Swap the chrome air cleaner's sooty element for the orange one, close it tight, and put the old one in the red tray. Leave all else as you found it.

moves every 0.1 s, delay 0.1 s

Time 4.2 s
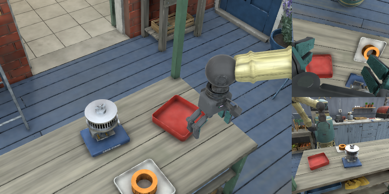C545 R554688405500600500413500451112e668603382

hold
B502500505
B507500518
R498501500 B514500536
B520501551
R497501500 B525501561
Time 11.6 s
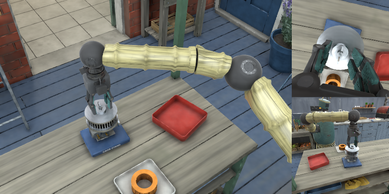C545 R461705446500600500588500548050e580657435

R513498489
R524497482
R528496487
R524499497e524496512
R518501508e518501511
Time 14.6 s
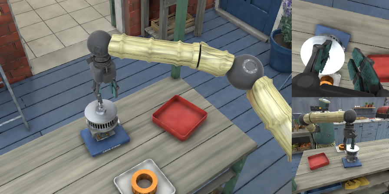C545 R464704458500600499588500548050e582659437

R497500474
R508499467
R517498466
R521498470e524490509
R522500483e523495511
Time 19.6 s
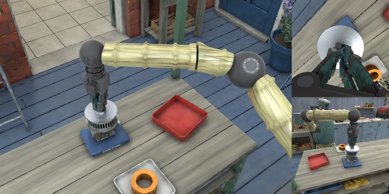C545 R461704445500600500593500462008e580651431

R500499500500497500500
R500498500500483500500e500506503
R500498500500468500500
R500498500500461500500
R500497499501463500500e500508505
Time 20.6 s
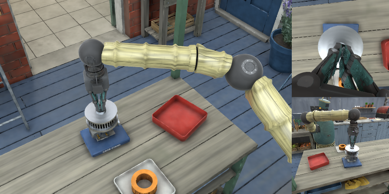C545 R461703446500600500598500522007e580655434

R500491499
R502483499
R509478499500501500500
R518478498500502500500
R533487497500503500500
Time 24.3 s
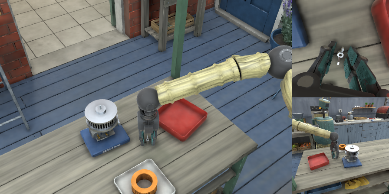C545 R506751440500600500600500506031e621663456

R499470500e505491497
R498457499e504486494
R497452499e503484493
R494450500
R492450501500500499540
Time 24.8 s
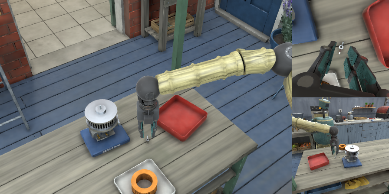C545 R505732441499600500600501506031e623656453

R490449501e494482489
R489451500500500500500e492485490
R486453501e488485488
R480455502e481486486
R468465503
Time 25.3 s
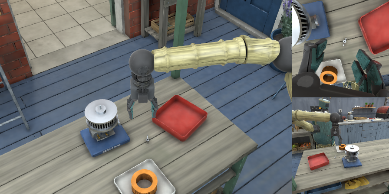C545 R499707441500600500600500506071e619648448

R458478504500500500500
R451491504
R450498504e450508482
R449501505e448513481
R451503506
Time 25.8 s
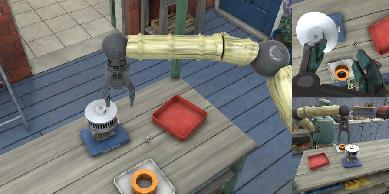C545 R475696444500600499600500506071e591648436

R464511504
R479517502
R492512502
R498505501
hold
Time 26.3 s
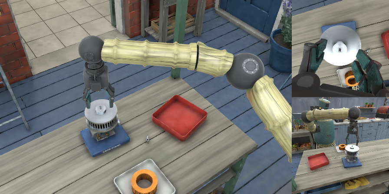C545 R461701446500600499600500506071e580653432

hold
R499508500500500500483
R499516500
R499519500
R500516499
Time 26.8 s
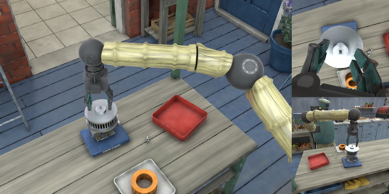C545 R461705446500600500600500506053e580654433

R500511499e502506505
R500506500e501505504
hold
hold
R500499499500500500460
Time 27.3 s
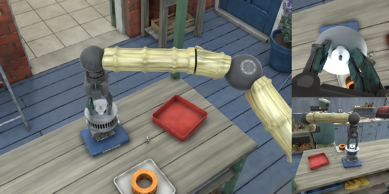C545 R461709446500600500600500506054e580656435

R500500499500500500460
R500500500500500500460
R500500500500500500462
hold
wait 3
R500487499
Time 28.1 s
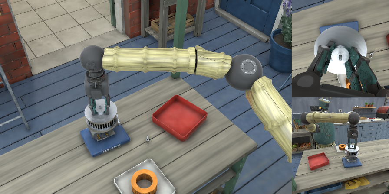C545 R461709446500600500600500506037e580656435

R500474499
R499465494
R497466487e496488488
R492477469e493491488
R488492453
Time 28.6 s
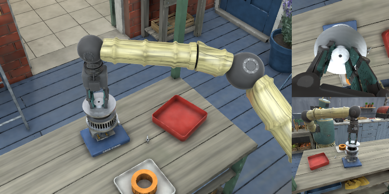C545 R460697443500600500600500506037e579651430

R486501446
R487503446
R488513450e489499489
R489526455e488506494
R491540465e489511498
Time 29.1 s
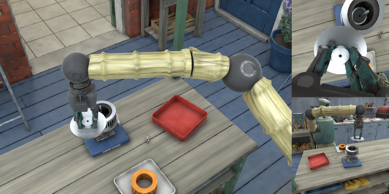C545 R453699414500600500600500506037e572648422

R493546473e490513501
R494549478e491516503
R495551480e490517503
R496552483e490518503
R497551486e490519503
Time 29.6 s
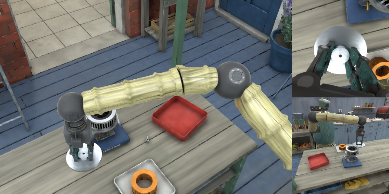C545 R449722401500600500600500506037e567654422

R498545491e492518504
R499535496e494515504
R500518499
hold
hold
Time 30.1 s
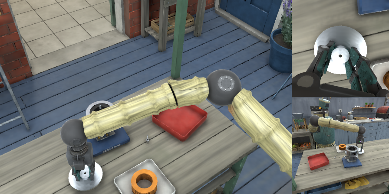C545 R448744397500600500600500506037e563663424

R500498500
hold
hold
R500505500
R500510500
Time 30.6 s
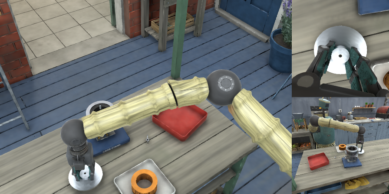C545 R448744397500600500600500506037e563663424

R500513500
R500511499
R500508499
R500505500500500500517
hold
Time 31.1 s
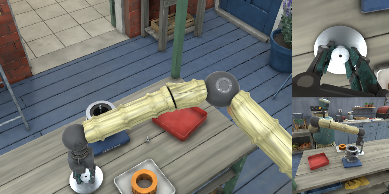C545 R448750397500600500600500506037e562665424

hold
hold
hold
hold
R500486500
R500471500e505489498
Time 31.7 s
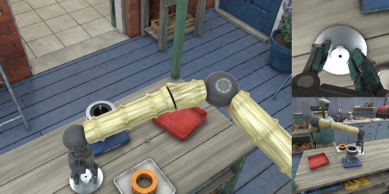C545 R448748397500600500600500506054e562664424

R501458502e507485497
R500453505e508482496
R500452509e507483496
R500452512500500500486e507484496
R501453515e507485496
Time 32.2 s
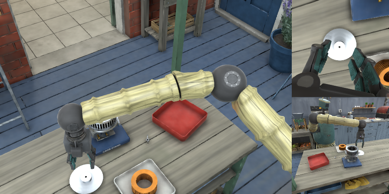C545 R448723401500600499600500506052e566655422

R501453518e506486495
R501455520e504487495
R500457523e503490495
R500465531e502495498
R501475539e501500501
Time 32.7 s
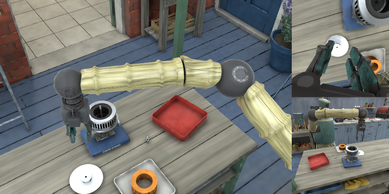C545 R449700413500600499600500506040e569649420

R501487546e500505504
R501496549e498510506
R501500550e496512505
R501501547e495512504
R500506534e496511504
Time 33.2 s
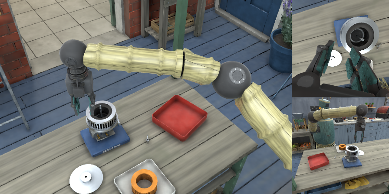C545 R449696439500600499600500506040e567654423

R500512520
R500510509
hold
hold
hold
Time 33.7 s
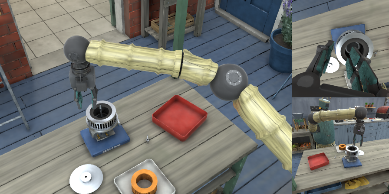C545 R449700445500600499600500506040e567657424

R499511500500500500494
R499521500
R499526500
R500523499
R500514499
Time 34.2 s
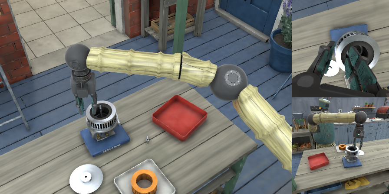C545 R449709445500600499600500506034e567659426

R500506500
R500502500
R500502500500500500466
hold
hold
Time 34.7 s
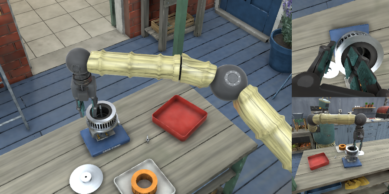C545 R449711445500600500600500506028e568660427

hold
hold
hold
R500489500e499499499
R500475500e498495495
R501463500e496490490
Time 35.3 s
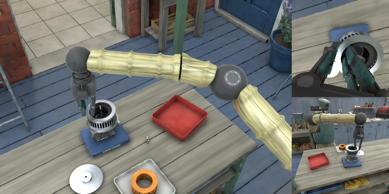C545 R449708445500600499600500506021e568660427

R502459500
R506459508
R514462520
R522473532
R528488539e519499516
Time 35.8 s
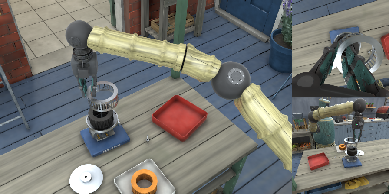C545 R455686453500600500600500506021e569653423

R529497542e522502520
R530499543e521502520
R530499542e520502518
R529503541e520504517
R526515538e520507518
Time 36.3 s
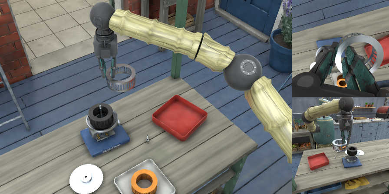C545 R471686476499600499600501506021e581654434

R521528531e520511520
R512540518e518514519
R505548507e514516517
R501551501e511518515
R500551500e508518513
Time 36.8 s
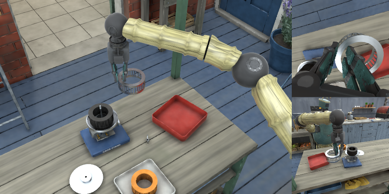C545 R477709485500600500600500506021e590662444

R500551499e506518512
R500550499e505519511
R500542500e503517509
R500531500e502512506
R500516499e501506503
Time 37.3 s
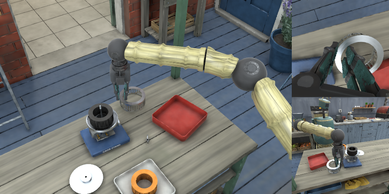C545 R477733485500600499600500506021e592671449

hold
R500499499
hold
hold
R500505499
R500510499
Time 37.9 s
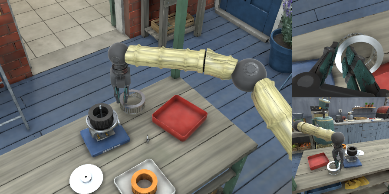C545 R477735485500600499600500506021e592672449

R500513500
R500512500
R500508500
R500504500501500500512
hold
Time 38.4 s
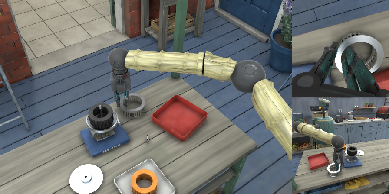C545 R477741485500600500600500506021e592673450

hold
hold
hold
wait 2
R500484499
R499467498e499489495
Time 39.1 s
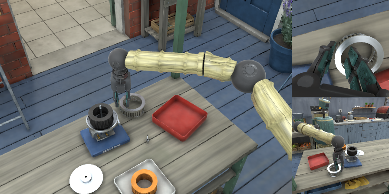C545 R477740485500600500600500506033e592672450

R498453495e498484492
R497449492500500500540e496481490
R497445491500500500540e494478488
R496446489500500499540e492479485
R493448484500500500540e490479484
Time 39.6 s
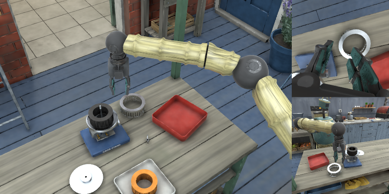C545 R476714482500600500600500506069e590662444

R490455476500500500535e489480484
R486469464e489484485
R481483455e489487486
R479495450e488490487
R479502450e488493488
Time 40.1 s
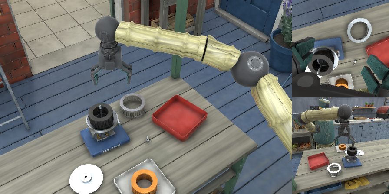C545 R468696464500600500600500506112e584653436

R482514455e489499492
R485526463
R490533478
R496531492
R500519499
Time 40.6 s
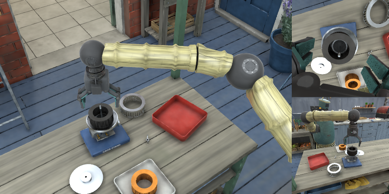C545 R461708446500600501600500506112e580655434

hold
hold
hold
R499508500
R498516500e498509504
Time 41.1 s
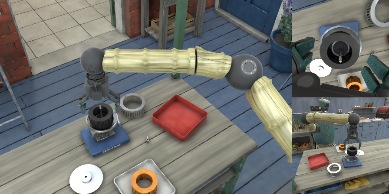C545 R461711446500600500600500506112e580656435

R498520499e499510505
R499517500e500507504
R500511499e500505503
R500506499
hold
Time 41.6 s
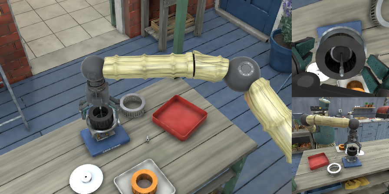C545 R460720445500600500600500506112e580660437

hold
R500499500500500500478
hold
hold
hold
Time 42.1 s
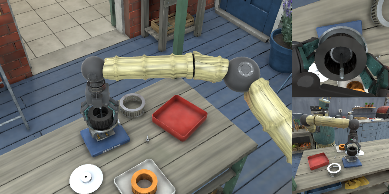C545 R460720446500600500600500506092e580660437

hold
hold
R500486499
R500471500
R502457500
R506453500e503483492
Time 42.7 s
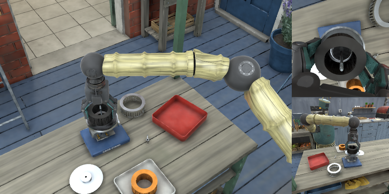C545 R460712446500600500600500506092e580655434

R518457505e516484501
R532466510
R543480513
R548493514
R550502515e550498523
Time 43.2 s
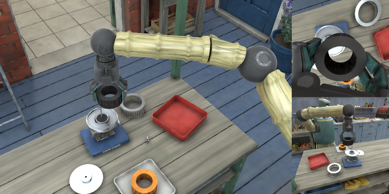C545 R476695450499600500600501506092e598647439

R550506515
R549513514
R546519513
R543527513e542513519
R540530513e540516518
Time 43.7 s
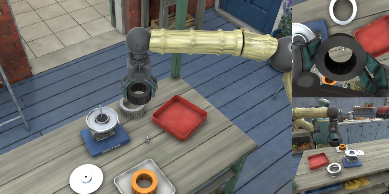C545 R502701457499600500600501506092e624650450

R540532512e539516515
R539531511e539516513
R539531511e538517512
R540532512e538517510
R540532512e538518509
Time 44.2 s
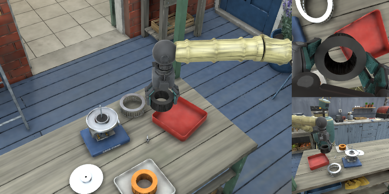C545 R524719464499600500600501506092e646659457

R538531511e536519508
R527528507e525516506
R515525504
R506514501
R502504500
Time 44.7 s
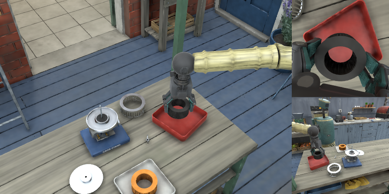C545 R538735468500600500600500506092e658666460

hold
hold
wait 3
R499499499
hold
hold
